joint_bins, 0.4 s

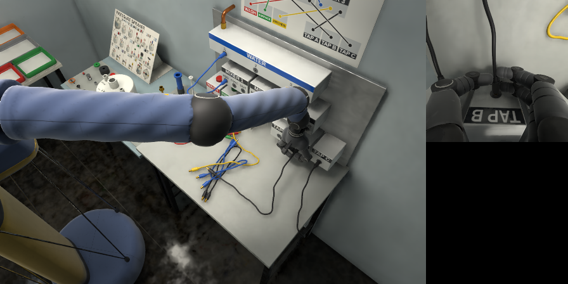R joints 81 42 -119 53 -50 12 14, 934 -587 876, 13 1 -99, -8 100 0, 6, tips 0 -18 158, 15 7 160, -15 15 160. Torso joints 922. Base. Camera 255 -969 1961, 35 49 -80, 76 -64 -6

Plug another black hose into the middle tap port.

127 124 128 120 127 132 126 0 128 128 128 128 128 128 128 128 128 128 128 128 128
